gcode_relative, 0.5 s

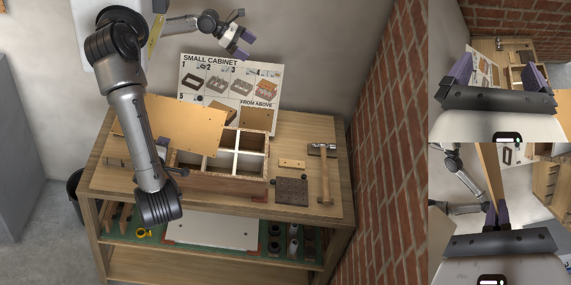R 115 -73 300, 7 99 -10, -9 -10 -99, 3. L 352 323 434, 89 -13 -44, -18 -98 -6, 94. Base. Camera 353 -1102 1416, -5 69 -73, 99 12 5

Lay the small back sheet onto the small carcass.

T1 G91 G1 X77.8 Y3.7 Z-34.2 A2.8 B-2.6 C3.1 S0.4
